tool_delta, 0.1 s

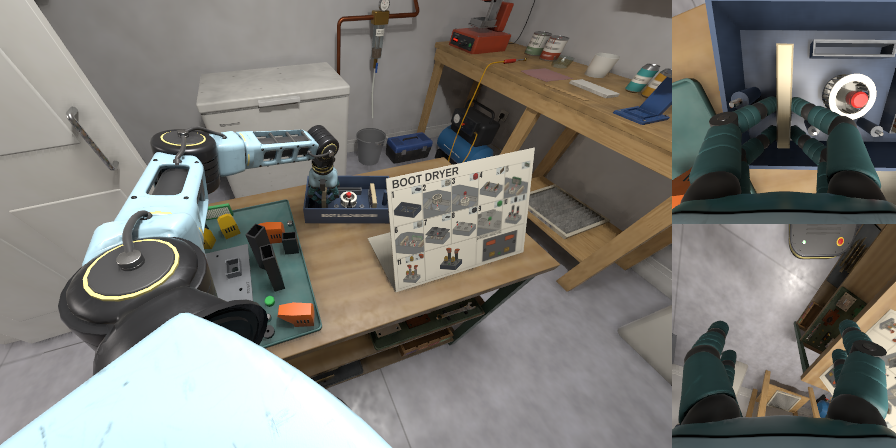R 414 290 -10, 0 100 0, -74 0 67, 112, tips 19 -66 131, 19 66 131, -19 66 131, -19 -66 131. L -39 535 601, -1 98 21, 100 1 0, 8, tips 18 12 130, 19 -12 130, -19 -12 130, -19 12 130. Base. Head 42 48. Camera 603, 0 75 67, 100 0 0

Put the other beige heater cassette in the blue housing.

R500500500 L499499502500500500492t500487494i500524487m500524487r500477488 B500500500
